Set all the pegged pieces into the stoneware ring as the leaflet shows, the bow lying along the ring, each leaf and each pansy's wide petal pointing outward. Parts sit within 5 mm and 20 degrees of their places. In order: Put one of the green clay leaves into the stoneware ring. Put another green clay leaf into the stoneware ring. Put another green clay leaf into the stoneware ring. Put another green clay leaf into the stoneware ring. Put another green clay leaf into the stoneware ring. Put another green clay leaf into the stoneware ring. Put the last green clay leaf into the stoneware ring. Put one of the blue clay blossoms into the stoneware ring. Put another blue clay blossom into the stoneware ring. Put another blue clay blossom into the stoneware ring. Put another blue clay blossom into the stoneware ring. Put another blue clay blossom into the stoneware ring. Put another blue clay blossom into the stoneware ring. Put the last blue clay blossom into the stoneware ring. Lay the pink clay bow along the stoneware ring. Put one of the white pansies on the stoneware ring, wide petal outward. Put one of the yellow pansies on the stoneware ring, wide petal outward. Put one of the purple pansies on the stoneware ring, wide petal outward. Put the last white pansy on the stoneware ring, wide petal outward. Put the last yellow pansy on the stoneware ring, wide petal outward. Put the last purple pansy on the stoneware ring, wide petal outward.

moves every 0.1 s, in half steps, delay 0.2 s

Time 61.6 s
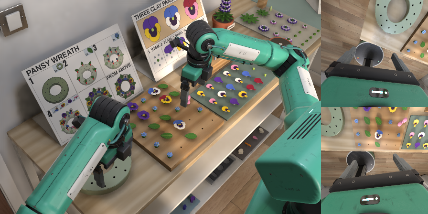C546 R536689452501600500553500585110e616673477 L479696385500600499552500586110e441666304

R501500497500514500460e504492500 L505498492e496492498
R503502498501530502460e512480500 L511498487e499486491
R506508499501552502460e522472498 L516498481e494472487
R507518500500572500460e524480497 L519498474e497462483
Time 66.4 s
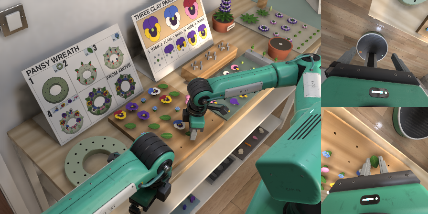C546 R541742455500600500503500400025e632676472 L504696357500600499552501585110e438657294

R453472461500466500500
R434482449500452500500
R417490436502438499500
R407496428500432500500
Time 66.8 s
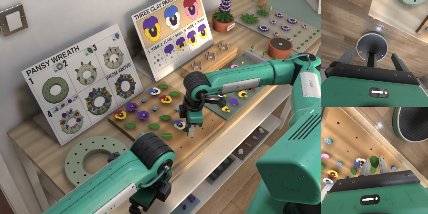C546 R536733450500600500517500401025e625678474 L504696357500600499552501585110e438657294

R401498422500428500500
R403498426501428502500e370526490
R402498424501426502500
R402498424501428502500
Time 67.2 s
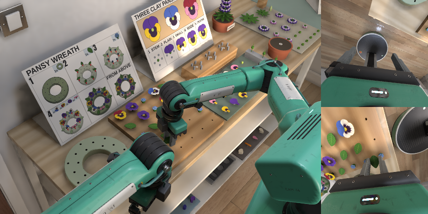C546 R517732437500600500560500420025e600687475 L503696357500600499552501585110e438657294

R402498424500428500500
R402496424500428500500
R402498424500428500500
R405498424501428502500
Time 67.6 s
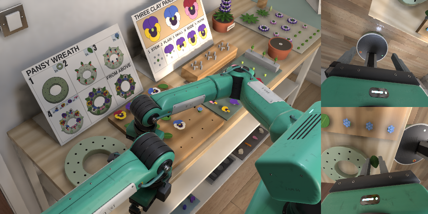C546 R496733421500600500593500462025e573691470 L504696357500600499552501585110e438657295

R416500434501436502500
R429504445499446503500
R450512460499462503500
R468520475501476502500
